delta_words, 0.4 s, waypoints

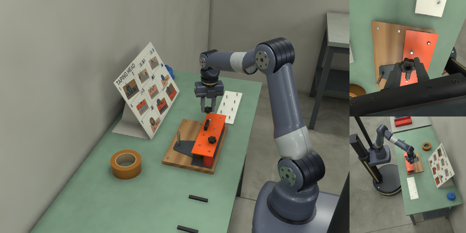R 129 848 1247, 0 100 -1, 99 1 12, 31. Base. Camera 997, -1 58 81, 100 1 0

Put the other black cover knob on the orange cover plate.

R right 12 away 11 tipaway 1 ccw 6 close 31 B500500500
